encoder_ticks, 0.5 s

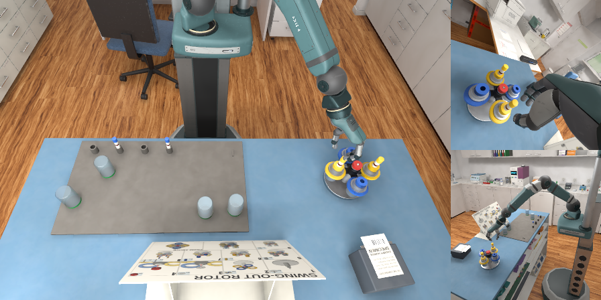R joints -40 46 84 11 -2, 581 450 191, 5 1 -100, 75 66 4, 31, tips 16 24 124, 22 70 125, 4 70 125. Torso joints 748. Base. Camera 1039 51 862, -56 5 -83, 2 100 4
1597,2569,2999,2178,2020,31,16,24,124,22,70,125,4,70,125,748,0,0,2048

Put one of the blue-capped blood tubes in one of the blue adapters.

1685,2426,3260,2061,2030,31,16,24,124,22,70,125,4,70,125,748,0,0,2048
